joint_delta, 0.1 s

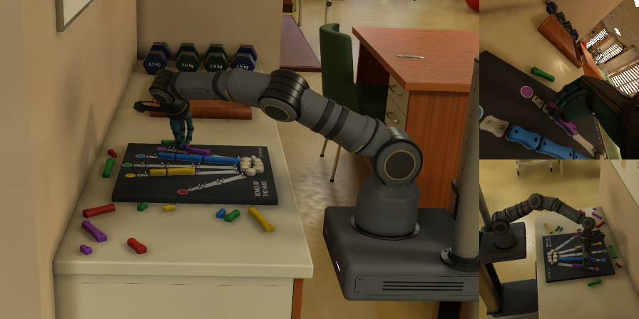R joints -2 58 -51 60 -1 68 82, 507 -325 40, -4 -8 -100, -36 -93 9, 10, tips 13 28 105, 18 49 105, 3 52 105. Torso joints 513. Base. Camera 466 1422 658, -6 -93 -35, -100 5 4

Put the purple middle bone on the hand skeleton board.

R494501498509497489503490t501510497i499494498m500497499 B500500500
